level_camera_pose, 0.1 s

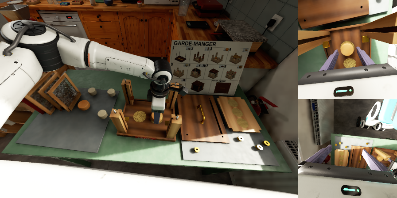R 421 204 74, 0 100 0, -99 0 10, 128. L 40 481 275, 0 100 0, -10 0 -99, 76. Base. Head 6 53. Camera 543, 0 80 61, 100 0 0
R605551269500600500401500510128 L510620319500600500490500401076 B500500500 E500500

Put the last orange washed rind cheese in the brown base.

L510610319500600500490500401076
